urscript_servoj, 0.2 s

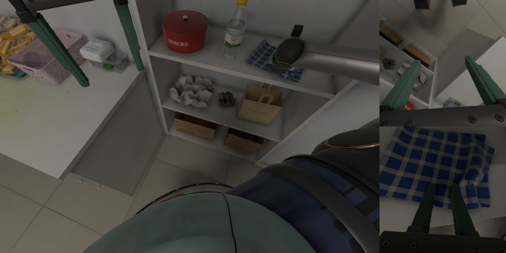R joints 27 88 -42 113 36 -75 -87, 422 -561 869, 39 -59 -70, -83 -55 0, 26. L joints 128 12 -90 89 -53 98 -100, 348 0 1110, 0 0 -100, 0 100 0, 80. Torso joints 282. Head -25 59. Camera 101 -28 1286, 46 -21 -86, -42 -91 0
servoj([0.4795, 1.5402, -0.7353, 1.9776, 0.6300, -1.3132, -1.5145]) # right
rq_move(172) # right
servoj([2.2268, 0.2073, -1.5681, 1.5495, -0.9268, 1.7110, -1.7502]) # left
rq_move(0) # left
set_torso([0.282])
set_head([-0.4346, 1.0371])

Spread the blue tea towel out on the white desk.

rq_move(182) # right
